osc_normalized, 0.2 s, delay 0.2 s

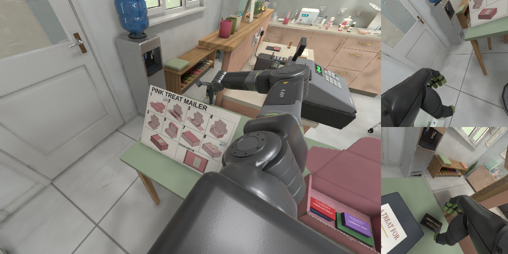R 370 -735 81, 2 -2 -100, 63 -77 3, 63, tips 15 8 125, 21 86 126, 4 86 125, -12 87 122, -28 89 109. L 359 224 162, 0 0 -100, -82 57 0, 61, tips 15 -9 124, 21 -85 126, 4 -85 126, -13 -85 121, -28 -88 109. Base. Head -54 46. Camera 48 -68 610, 39 -56 -73, -81 -58 2

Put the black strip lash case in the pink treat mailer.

[-0.004, 0.002, 0.004, 0.000, 0.000, 0.000, -0.32, 0.000, 0.000, 0.000, 0.000, 0.000, 0.000, 0.000, 0.000, 0.000, 0.000, 0.000, 0.000, 0.000, 0.000, 0.000, -0.004, 0.004, 0.001, 0.000, 0.000, 0.000, -0.27, 0.000, 0.000, 0.000, 0.000, 0.000, 0.000, 0.000, 0.000, 0.000, 0.000, 0.000, 0.000, 0.000, 0.000, 0.000, 0.000, 0.000, 0.000, 0.000, 0.000]
